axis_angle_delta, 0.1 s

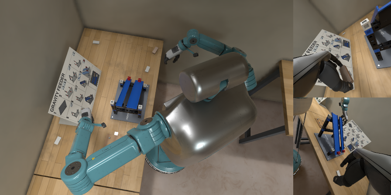R 411 -139 210, 0 0 -100, 25 97 0, 21, tips 15 22 125, 15 73 125, 6 43 74. L 337 448 163, 0 0 -100, -99 16 0, 38, tips 15 -10 125, 15 -80 126, 6 -45 62. Base. Camera -54 364 1282, 29 -22 -93, -50 -86 5

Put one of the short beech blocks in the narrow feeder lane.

right position: 0.0 0.0 0.0; gripper: 2.2; thumb: 0.0 0.0 0.0; index: 0.0 0.0 0.0; middle: 0.0 0.0 0.0
left position: 2.4 -2.9 0.7; rotation: -0.02 0.11 -0.99 6.5; gripper: 2.3; thumb: 0.0 -0.9 0.0; index: 0.1 0.9 -0.1; middle: 0.0 0.0 0.0
base: 0.0 0.0 0.0
